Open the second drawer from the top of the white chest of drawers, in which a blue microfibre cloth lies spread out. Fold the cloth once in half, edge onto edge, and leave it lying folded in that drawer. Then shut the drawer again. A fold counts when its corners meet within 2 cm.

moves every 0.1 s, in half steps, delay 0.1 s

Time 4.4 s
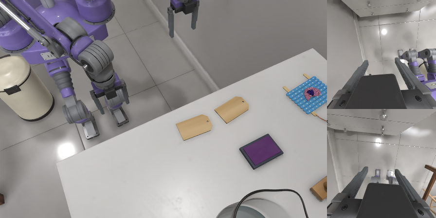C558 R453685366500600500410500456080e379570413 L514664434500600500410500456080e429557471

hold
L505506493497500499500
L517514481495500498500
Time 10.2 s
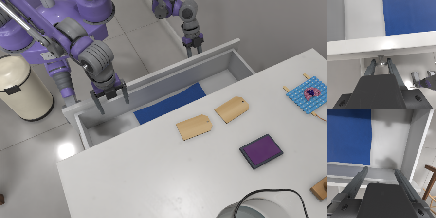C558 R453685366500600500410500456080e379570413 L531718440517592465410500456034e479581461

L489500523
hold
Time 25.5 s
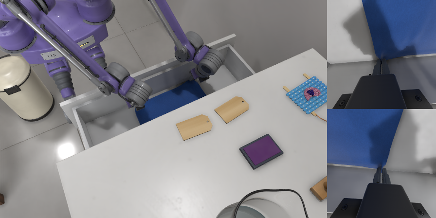C558 R463724394480589540410500455004e408604403 L526724427480589540411500455003e480599438

R501456497 L503456492495500498500
R501464497497500499500 L504466494
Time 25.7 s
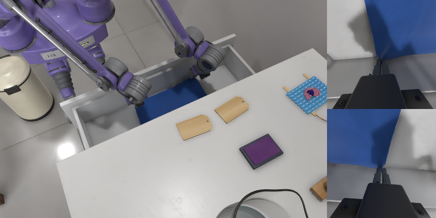C558 R464720394481590539410500455004e406600404 L526720426480590539411500455003e478595439

R501476497 L503476496
L501488497499502498500
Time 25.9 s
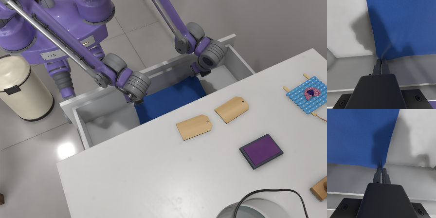C558 R464715394481591538410500455004e405597405 L527715425481590538411500455003e477592440

R500496500
hold
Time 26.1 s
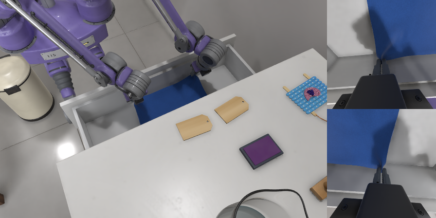C558 R464714394481591538410500455004e404596405 L527714425481591538410500456003e476591440

R500500500
hold
hold
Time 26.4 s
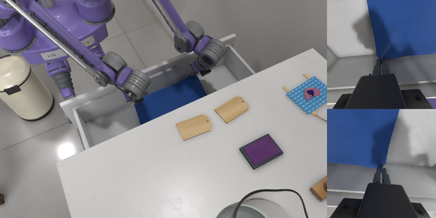C558 R464714394481591538410500455004e404596405 L527714425482591538410500456003e476591440

R501486497 L502484499
R501466497497500499500 L501466497497500499500
R503442496495500498500 L502442495495500498500
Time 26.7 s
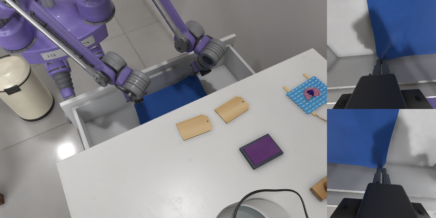C558 R464713393481591538410500455004e404596405 L527713425481591538410500456003e476590441

R504424494492500497500 L504424494494500496500
R502416495492500497500 L504416494494500496500
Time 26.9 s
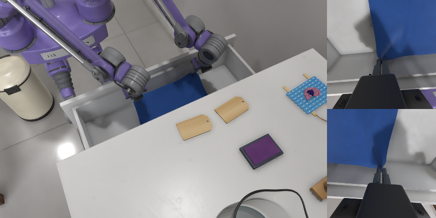C558 R464707393482591536410500456004e402592406 L527707424482592536410500456003e473586443

R502414495494500496500 L502412495494500496500
R501412497494500496500 L501412497494500496500
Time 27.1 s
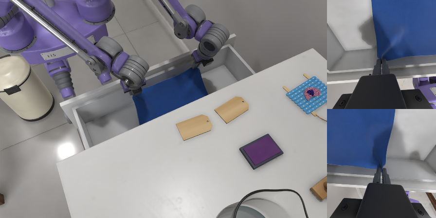C558 R464698392483593533410499456004e398586409 L527698423483593534410500456003e469581446

R500410500494500496500 L500410500494500496500
R500410500495500498500 L501410502495500498500
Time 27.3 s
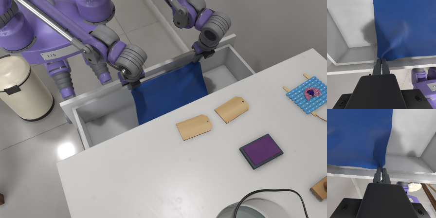C558 R465688392484594531410500455004e394581411 L527688423485594532410500456003e464575449

R498410501495500498500 L499410503495500498500
R499410503495500498500 L499410503495500498500
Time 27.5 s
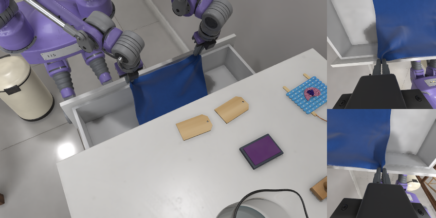C558 R464678392485594529410499456004e389576414 L528678423485594530410500456003e460571452

R499408503494500496500 L499410503494500496500
R499408503 L499410503494500496500
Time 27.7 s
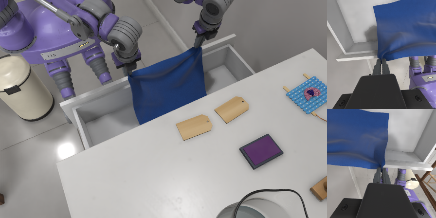C558 R464668392486595527410499456004e385572416 L527668423486595528410500456003e455568455

R500416500495500498500 L500416500495500498500
R505448488492500497500 L507446488494500496500
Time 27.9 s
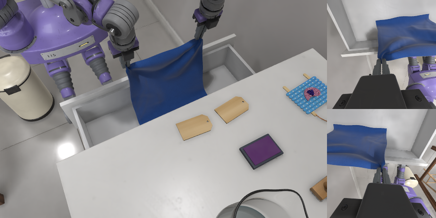C558 R464661392487596526410499456004e382569418 L527661424487596526410500455003e451565458

R513484476491500495500 L512484474491500495500
R516520465491500495500 L515520466491500495500
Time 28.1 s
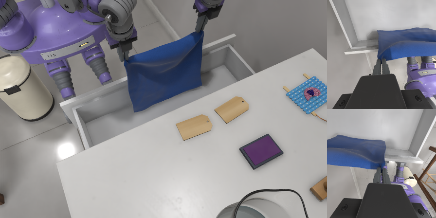C558 R465651391488597523410499456004e380568419 L528651423489597523411500455003e449564460

R518544460491500495500 L519544462491500495500
R520554459490500494500 L522556458491500495500
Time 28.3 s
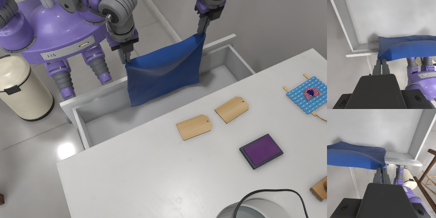C558 R466653388490598519410499456004e381569418 L529653419490598520411500455003e450564459

R523556456490500494500 L521556456488500495500
R521558452489500496500 L521556452488502495500
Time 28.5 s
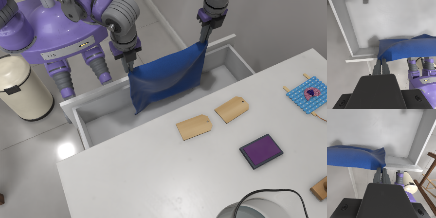C558 R469659383492598516410500456004e383571417 L532659415492598517411500455003e453566457

R523558451489500496500 L525558450488502495500
R526558449488500495500 L526558448488500495500
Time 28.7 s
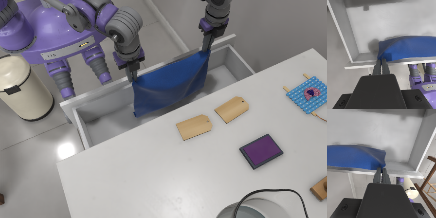C558 R471665378493599512410500456004e386573415 L534665410494599512410500456003e456568455

R526556448488500495500 L526556448490500494500
R524556448490500494500 L524556448491500495500
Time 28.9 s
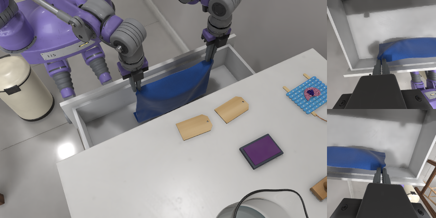C558 R474672373495600508410499456004e389577413 L537672404496600508410500456003e459571452

R524556448490500494500 L524556448489500496500
R526556448489500496500 L526558449488500495500
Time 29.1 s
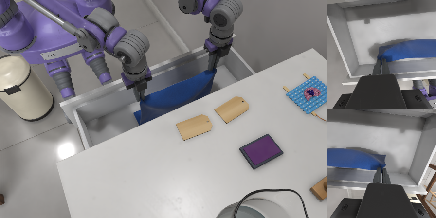C558 R477678367497600505410500456004e393580410 L540678398497600505410500456003e463575449

R524556448489500496500 L526556449488500495500
R524558448488500495500 L524556448490500494500
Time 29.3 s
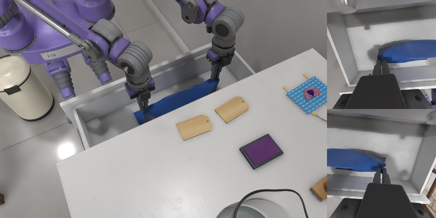C558 R480684361499600501410500456004e396585408 L543684393499600501410500456003e466579446

R524556453490500494500 L523556451491500495500
R516556470 L516558468
